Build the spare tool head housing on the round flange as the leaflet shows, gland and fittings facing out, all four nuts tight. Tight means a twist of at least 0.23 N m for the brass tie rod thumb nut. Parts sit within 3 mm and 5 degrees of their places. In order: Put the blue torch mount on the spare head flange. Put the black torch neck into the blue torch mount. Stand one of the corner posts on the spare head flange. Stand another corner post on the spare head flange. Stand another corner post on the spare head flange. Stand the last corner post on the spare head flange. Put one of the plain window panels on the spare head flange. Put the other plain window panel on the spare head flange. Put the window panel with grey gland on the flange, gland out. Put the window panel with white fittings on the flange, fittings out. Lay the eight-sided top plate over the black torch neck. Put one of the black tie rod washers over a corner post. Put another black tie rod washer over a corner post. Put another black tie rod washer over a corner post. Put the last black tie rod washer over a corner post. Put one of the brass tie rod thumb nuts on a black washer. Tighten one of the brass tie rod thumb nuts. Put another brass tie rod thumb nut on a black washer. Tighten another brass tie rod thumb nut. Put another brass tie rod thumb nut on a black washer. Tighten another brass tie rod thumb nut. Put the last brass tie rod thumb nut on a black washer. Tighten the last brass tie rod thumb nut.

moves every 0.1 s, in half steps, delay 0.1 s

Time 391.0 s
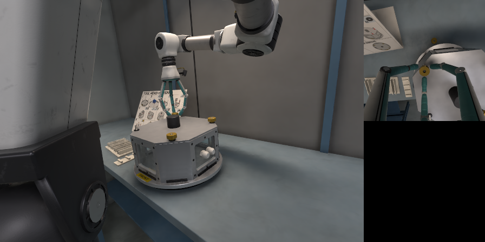C514 R488535433500600500527500404038t500474699i522512699m478513699e554473374

R500498498500336500500
R498498500500334500500
R498498500500334500500
R498498500500336500500
R498496498500336500500
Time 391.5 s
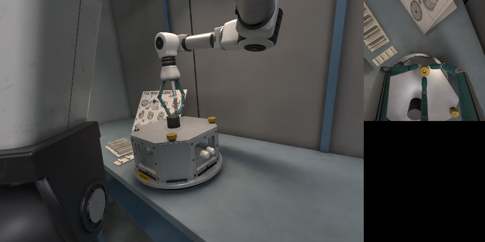C514 R488535433500600500600499492038t500474699i522512699m478513699e554469374

R498496498500336500500
R498498498500336500500
R498498498500336500500
R498498498500336500500
R496496498500334500500
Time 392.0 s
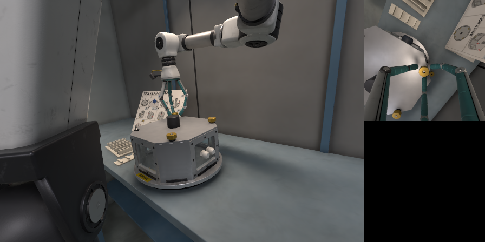C514 R488535433500600500553500585038t500474699i522512699m478513699e555467374

R496496498500334500500
R496498498500344500500
R498498498500384500500
hold
hold
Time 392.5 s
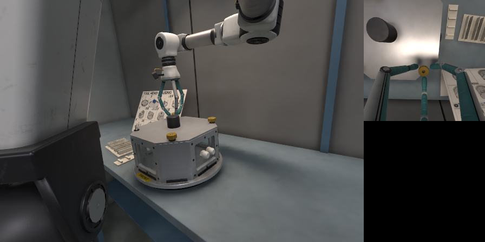C514 R488535433500600500464500593038t500474699i522512699m478513699e555465374

hold
hold
hold
Rt500502500i499499500m502499500
R496498498500502498500t500504500i497498500m504498500
R496498498500504498500
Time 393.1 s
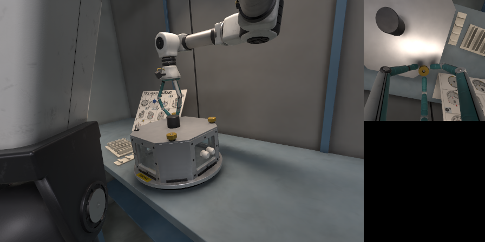C514 R488535433500600500452500588037t500475699i522512699m479512699e555465374

R498498498500508498500t500504500i497498500m503498500
R498498498500520500500t500504500i497498500m503498500
R498496498500540500500t500499500i497498500m503498500
R498498498500576500500i497499500m504498500
R498498498500614500500i496499500m499500500
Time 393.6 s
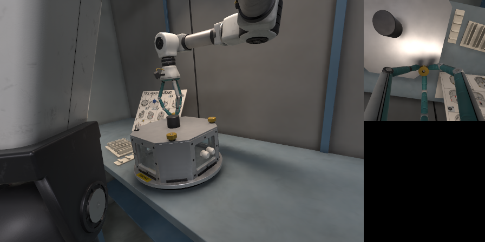C514 R488535433500600500460500592027t500478700i517509699m483510699e555465375

R498498498500640500500i496498500
R500498496500654500500i499500500m501498499
R500498496500658500500t500508498i490495496m513491496
R500498496500660500500t500517495i480489491m523486491
R498498496500660500500t500521493i473486488m528482488
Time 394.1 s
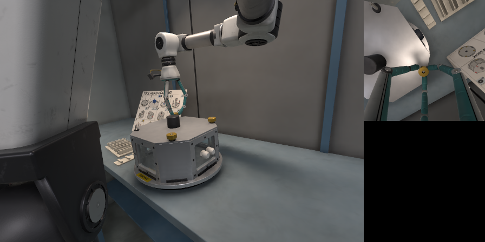C514 R488535433500600500544500590025t500479699i515508699m484511699e555467374

R498496494500662498500t500519493
R498496494500662498500i472488488m525480488
R496496496502662498500m524478488
R496496496502660500500i471489488m523478488
R496496496502660500500
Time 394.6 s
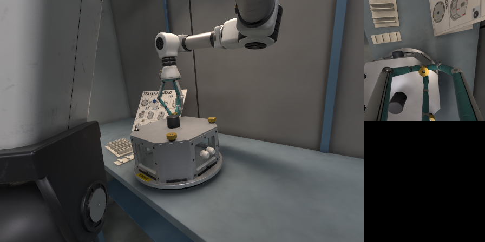C514 R488535433501600499600499504022t500481698i515506698m488512699e554469374

R494496496502660500500
R494496496500662500500
R494496496500662500500i471490488m523477488
R492496498502662500500e494524498
R492496498502660500500
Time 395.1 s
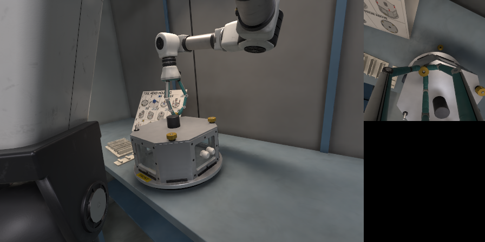C514 R489535432500600499551499414022t500481698i515506698m487512699e554471374

R492496498502660500500
R492496500502660500500
R492496500500662500500
R492496502500662500500t500518494i470491488
R494496502500662500500
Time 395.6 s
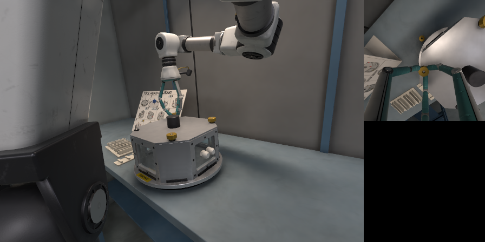C514 R488535432500600500440500420022t500481698i515507699m487511699e553476373

R494496502502662498500
R496496502502662498500
R496496502502662498500m523477487
R498496504502652500500
R498496502502612500500
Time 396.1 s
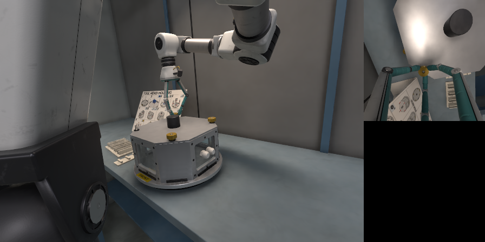C514 R488535432501600499400501505022t500481698i514507698m486511699e551479373

R498498502500566500500
R500496502500530500500
Ri473491489m525479487
hold
hold
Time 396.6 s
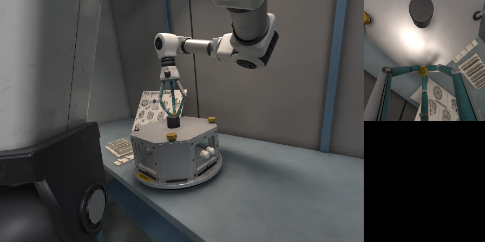C514 R487535432500600499415500552022t500480698i513507698m485510699e550481373

R498498498
hold
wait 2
R500496500500492500500t500516495i478491491m523482489
R500496500500478500500t500507499i490496497m510492497
R500496500500436500500t500499500i501500500m500500501
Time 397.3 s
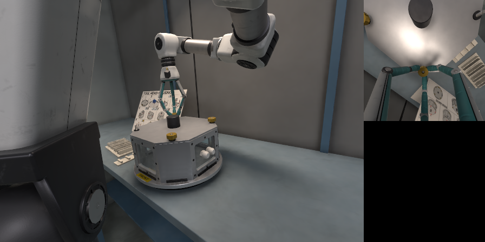C514 R487535432500600500414500552022t500480698i513507698m485510699e551481373

R500496500500394500500i501501500m499501500
R500498500500360500500t500499499i501501499m499501499
R498498498500344500500t500499499i501500499m498501499
R498498496500338500500t500498500m498501500
R500496496500336500500t500498500i501498500m498501500
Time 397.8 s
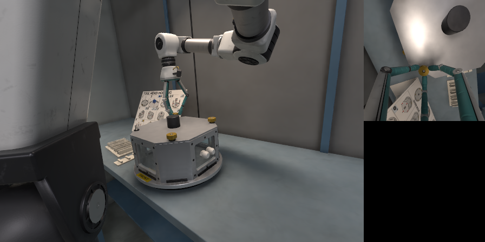C514 R488535433500600499401500489029t500477698i516511699m483511699e552479373

R500498496500336500500
R500498498500336500500t500501500
R498498498500336500500t500503500
R498496498500336500500
R500496498500336500500i499499499
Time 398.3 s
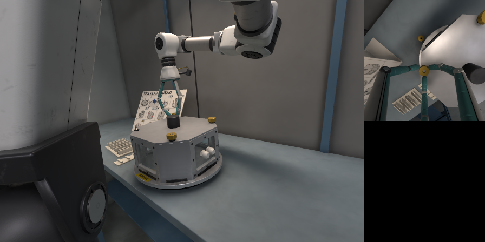C514 R488535432500600499464500407031t500477698i517510699m481512699e553474374

R498496498500336500500i498499499
R498498498500336500500
R498498500500336500500
R498498500498336500500i498498500
R498498498498336500500
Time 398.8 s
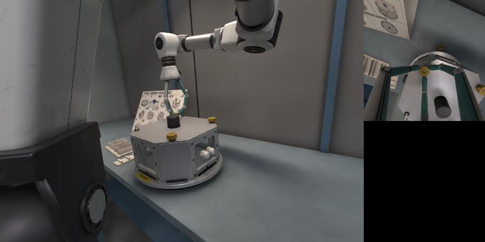C514 R488535433501600500567499425030t500478698i517510698m481512699e554471374

R498498498498336500500
R498496498500336502500
R498496498500336502500i498497499
R498498498500336502500
R498498500500336500500
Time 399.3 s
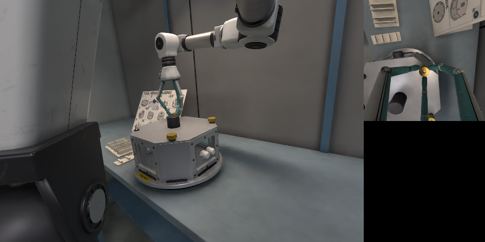C514 R488535433500600500597500525029t500478698i517510699m481512699e555468374

R496498498500334500500
R496496498500334500500
R496496498500336500500
R498498498500336500500
R498498498500344500500i499499500
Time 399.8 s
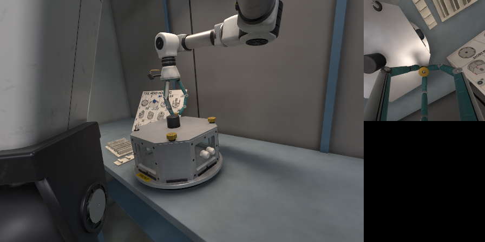C514 R488535433500600500522500598029t500478698i516509698m481512699e555466374

R498498498500384498500
R498498498500432498500i500499500
Rt500501500
hold
hold
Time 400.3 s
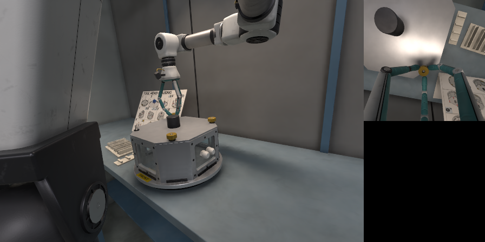C514 R488535433501600500452500588029t500478698i516509699m481512699e555465375

hold
R498496498t500497502i501501501m501499501
R498496496498502502500m503498501
R498496496498504502500t500497501m504497500
R498498496500508502500m505497500
R498498498500522500500t500502500i499500500m501499500
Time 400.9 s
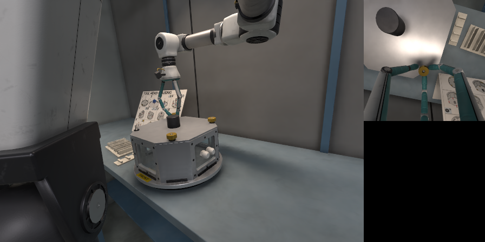C514 R488535433500600499452501588031t500474700i517510700m483510700e555465375

R498498498500540500500t500510497i489494496m511493496
R498498498500576500500t500518494i479488492m521487491
R498498496500612500500t500521493i473485488m528483487
R500496496500640500500t500512496i482491493m518487492
R500496496500654498500
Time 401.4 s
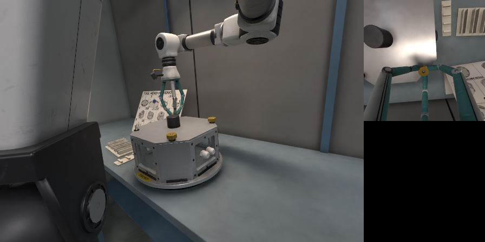C514 R488535433500600500493500600023t500480698i514508698m486511699e555465374

R498496496500660498500t500513496i481490492m519485491
R498496496500660498500t500515496i478489491m522483490
R498496494500662500500t500517494i475487489m524482488
R498496494500662500500t500518494i474487488m525481487
R496496494500662500500
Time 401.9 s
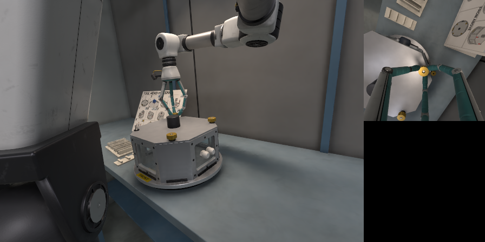C514 R488535433500600500584500555023t500481698i514508698m486511699e555467374

R496496494500660500500
R494496494500660500500
R494496496500660500500
R494496496500662500500
R494496496500662500500i473488489m524480488
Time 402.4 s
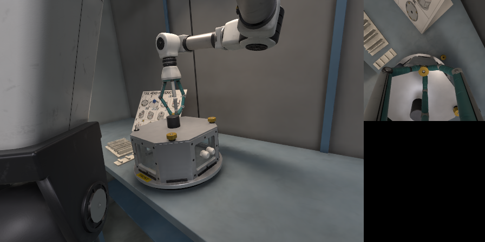C514 R489535432500600499583500444023t500481698i514508698m486510699e555470374

R492496498500662500500
R492496498500662500500
R492496498500662500500
R492496500500662500500e494522498
R494496500500660498500e492524498
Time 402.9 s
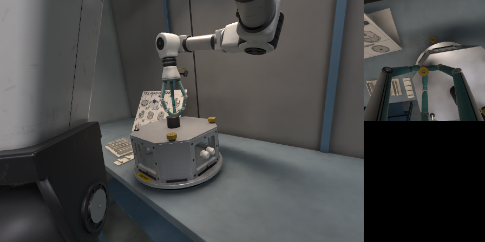C514 R488535432500600499500499400023t500480698i514508698m486510699e554472373

R494496500500660498500
R494496502500660498500
R494496502500662500500
R496496502500662500500
R496496502500662500500
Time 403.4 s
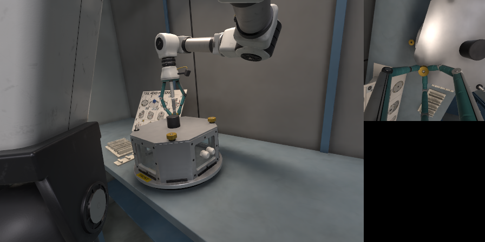C514 R488535432500600499412499452023t500480698i514508698m486510699e552476373

R498496502500662498500
R498496502500654498500
R498496500500614498500
R498496500502568500500
hold
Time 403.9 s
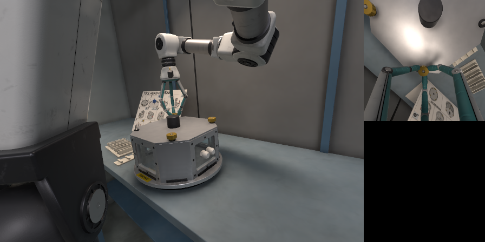C514 R488535433500600499412500548022t500480698i514508698m486510699e551480373

hold
Ri473489489
hold
R500496498500498500500t500514496i480492492m519485491
R500496498500492500500t500505499i493497498m507495498
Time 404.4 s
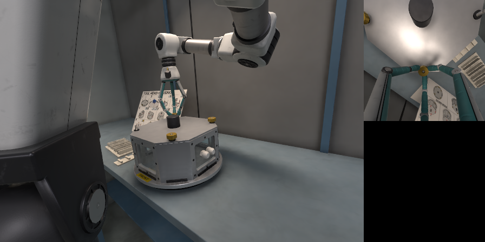C514 R488535433500600500415500552023t500480698i513508698m486509699e551481373

R500496498500478500500t500499500i501500500m499500500
R500496498500438500500t500499500i501500500m499501500
R498498498500394500500t500498500i501500500m499501500
R498498496500360500500t500498500i501500500m499501500
R498498496500344500500t500498500i501500500
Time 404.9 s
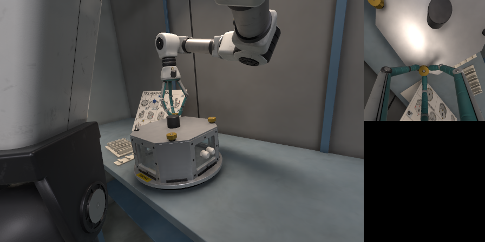C514 R488535433499600499402500520028t500477698i516510699m483511699e552480373

R498496496502340500500t500500499
R498498496502338500500t500502499i501500499
R498498496502336500500
R500498498500336500500
R500498496500336500500
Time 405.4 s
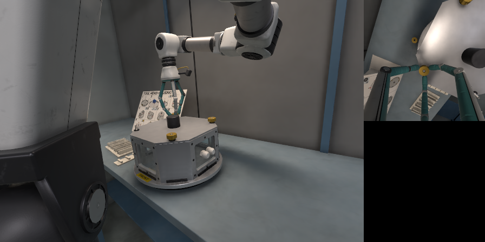C514 R488535432500600500436500423029t500478697i518511698m483511699e553476373

R500498498500336500500
R498496498500336500500t500501501m499501500
R498496498500334500500t500499501i503501501m496502500
R498498498500336500500
R498498498500336502500i503501501
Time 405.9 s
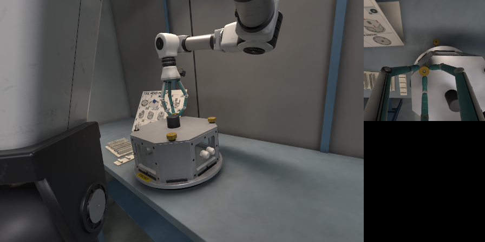C514 R488535432500600499539499408032t500478698i519511699m480513700e554472374

R498498498500336502500t500498501m499500500
R500498498500336502500i501501500
R500496500502336502500t500498501i501501500
R498496500502336502500m499500500
R498496500502336500500
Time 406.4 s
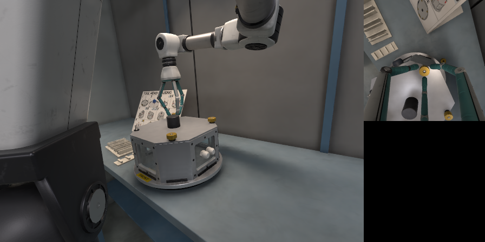C514 R488535433500600499600500492037t500475699i522512699m479513700e555469374

R498498498500334500500
R498498498500334500500
R496498498500336500500
R496496498500336500500
R496496498500336500500
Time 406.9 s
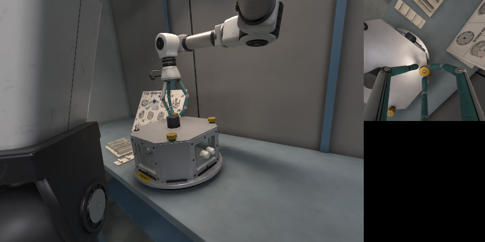C514 R488535433500600500552500585038t500475700i522513699m478513700e555467374

R496498498500336500500
R496498498500344502500
R498498498500384502500
R498498498500432500500
hold
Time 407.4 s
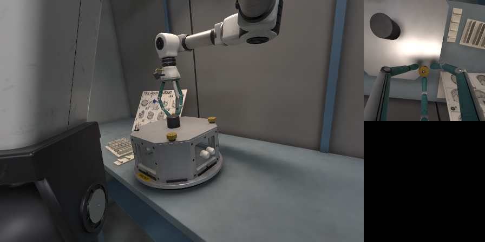C514 R488535433500600499455500589038t500475700i522513699m478513700e555465374

hold
hold
hold
Rt500503500i498499500m502498500
R498496498502502500500t500505500i496498500m504497500
R498496496502504500500t500505500m504497500
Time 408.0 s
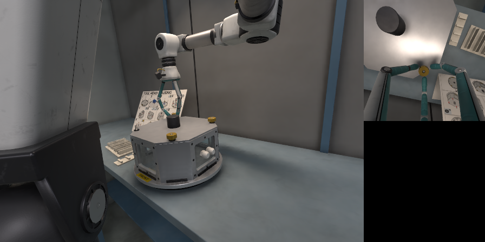C514 R488535433500600499451500587035t500477700i521512699m479512700e555465375

R500496496502508500500t500505500i496498500m505498500
R498498498500520500500t500500499i496498500m505498500
R498498498500540500500t500499500m501500500
R498498498500578500500t500502500i499500500m501499500
R498498498500614500500t500511497i490494496m511493495
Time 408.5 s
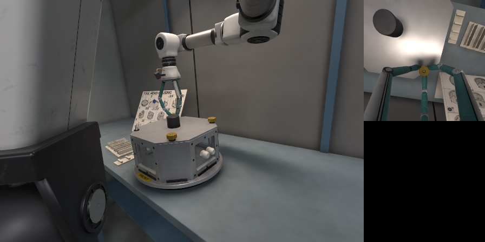C514 R488535433500600500459500591027t500478699i516509700m483510700e555465374

R500498498500640500500t500519494i480488492m522486491
R500498498500654500500t500523492i473485488m528481487
R500496498500658500500t500522492m526481488
R500496496500662500500i473487488m525480488
R498496496500662500500
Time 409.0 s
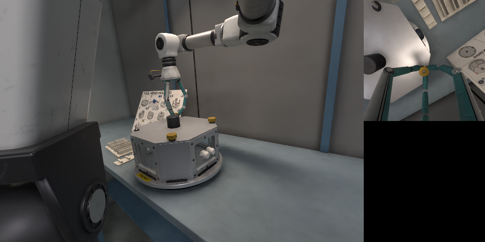C514 R488535433500600500543500590023t500481699i515508699m486511699e555467374

R498496496500662500500
R498496496500662500500
R498496494500662500500
R498496494500662500500
R496496494500662500500
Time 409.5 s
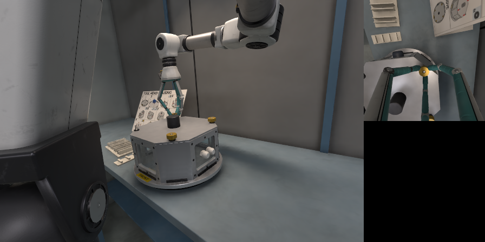C514 R488535433500600500600500493023t500482699i515508699m486511699e555469374

R496496496500660500500m524479488
R496496496500660500500
R496496496500660500500i472488489
R494498496500662500500
R494496496500662500500
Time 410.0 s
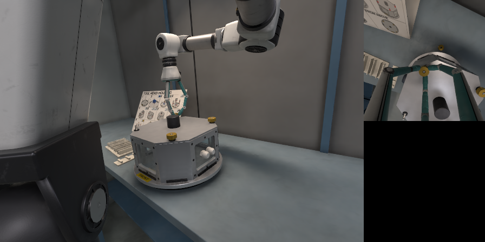C514 R488535432500600500542500409023t500482699i515509699m486511699e555472373

R494496496500662500500
R494496498500662500500e492526498
R494498498500662500500
R494498498500662500500
R494498500500662500500
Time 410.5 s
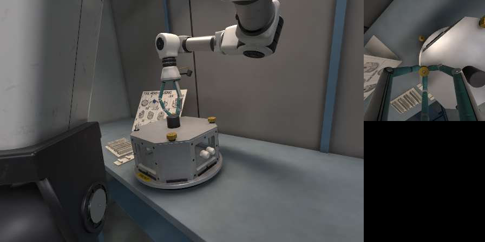C514 R488536432500600500449500414023t500482699i514509699m485511699e554475373

R494496500500662500500
R496496502500662500500
R496498502500662500500
R496498500500654500500
R498498500500614500500
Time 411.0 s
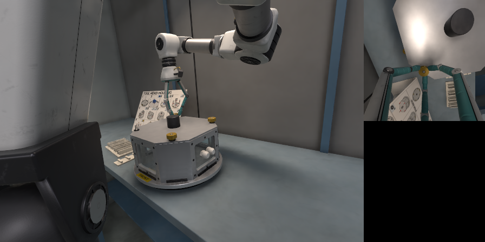C514 R488536432500600500400500505023t500481699i514509699m485511699e552479373

R498496500
hold
hold
hold
Rm524479488
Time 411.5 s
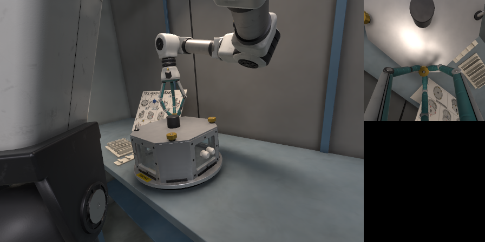C514 R488536432500600500414500552023t500481699i514509699m485510699e551481373

Rt500516495i480490492m519484492
R498496500500494500500t500506499i493497498m507495498
R498496500500478500500t500499500i501500500m500501500
R498498498502438500500i501501500m499501500
R498498498502394500500t500499500i501501500m499501500
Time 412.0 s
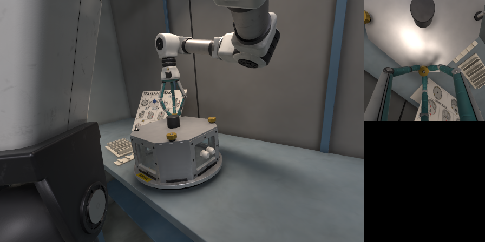C514 R488535432499600500413500549025t500480699i515509699m484511700e551481373

R498498496502360498500t500499500i501501500m498501500
R498498496500344498500t500497500i503501500m496502500
R498498496500340498500t500496499
R500498496500338500500t500498500i503501500
R500498496500336500500i503501500m498500500
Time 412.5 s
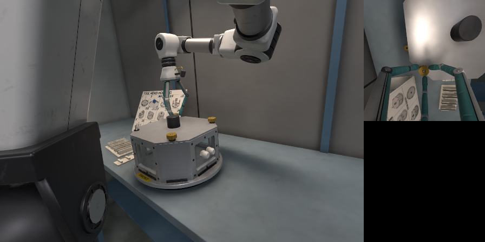C514 R488535433500600500405500468034t500476699i518511699m480513700e553477373

R500496498500336500500
R498496496500336500500
R498498498500336500500i501500500
R498498498500336500500
R500498498502336500500
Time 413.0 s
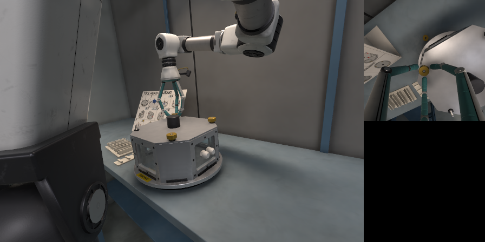C514 R488535432500600500496500400037t500475699i521512699m478513700e554473373

R500498498502336500500
R500496498502336500500
R498496498500336500500
R498498498500336500500
R498498500500336500500
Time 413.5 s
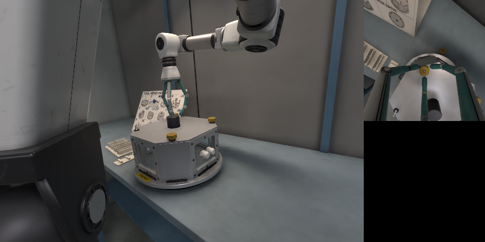C514 R488535432500600500581500441037t500475699i522512699m478513700e555471374

R498498500500336500500
R498496500500336500500
R498498498502334500500
R498498498502334500500
R498498498502336500500
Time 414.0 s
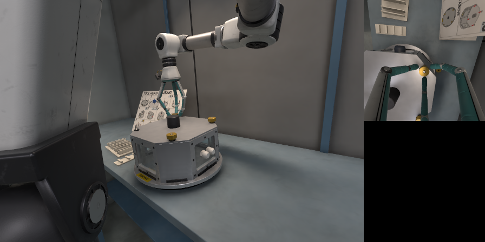C514 R488535433500600500589500545037t500475699i522512699m478513700e555468374

R496496498500336500500
R496496498500336498500
R496498498500336498500
R496498498500344500500
R496498498500384500500
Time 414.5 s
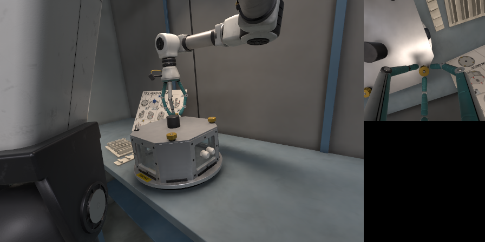C514 R488536433500600500500500600037t500475699i522512699m478513700e555466374

R498498498500432500500
hold
hold
hold
hold
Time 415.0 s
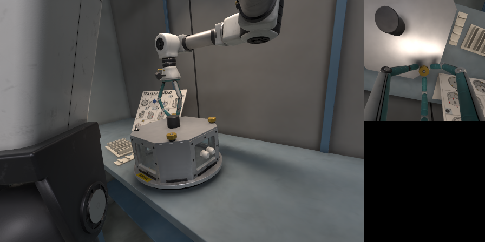C514 R488536433500600500452500588037t500475699i522512699m478513700e555465374

R496496498t500502500i498499500m503498500
Rt500505500i496498500m504497500
R496496498500504500500i496498500m504497500
R498496498500508500500t500505500i496498500m505497500
R498498498500522500500t500499500i496498500m505497500
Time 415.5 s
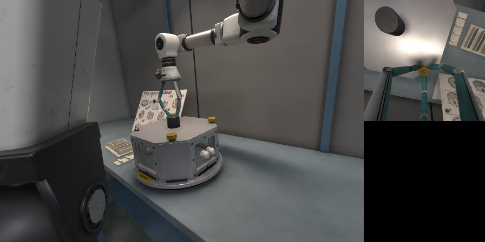C514 R488535433500600500452500588029t500479700i518510699m482510700e555465374

R498498498500540500500t500499500i496498500m501499500
R498498498500574498500t500501500i499500500m502498499
R498498498500604498500t500511497i489494496m513492495
R500498498500628500500t500520494i478488491m524485490
R500498496500640500500i478488491m524484490
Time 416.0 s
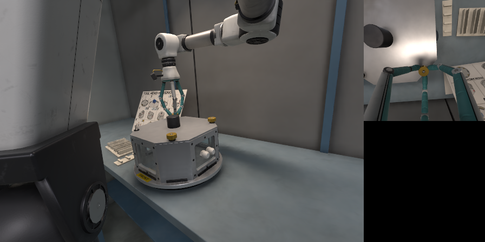C514 R488535433500600500491500600024t500480699i515508699m485511700e555465375

R500498496500644500500m522484490
R500498496500646500500t500517494m521483490
R498498496500646500500
R498498496500646500500t500519493i475488489m524481488
R498496496500648500500t500518494i476489490m522481489
